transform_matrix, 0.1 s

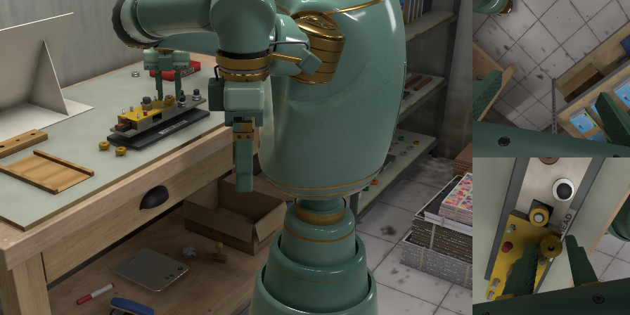R 377 -154 105, 0 0 -100, -100 -1 0, 33. L 184 578 276, 0 0 -100, 0 100 0, 110. Base. Camera 181 1317 638, 2 -90 -43, -100 -1 -1
right matrix: 0.012 -1.000 0.000 0.377 -1.000 -0.012 -0.002 -0.154 0.002 0.000 -1.000 0.105; gripper: 0.033
left matrix: -1.000 0.000 -0.001 0.184 0.000 1.000 0.000 0.578 0.001 0.000 -1.000 0.276; gripper: 0.110
base: 0.000 0.000 0.000

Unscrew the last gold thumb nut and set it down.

right matrix: -0.346 -0.938 0.000 0.377 -0.938 0.346 -0.002 -0.153 0.002 -0.001 -1.000 0.104
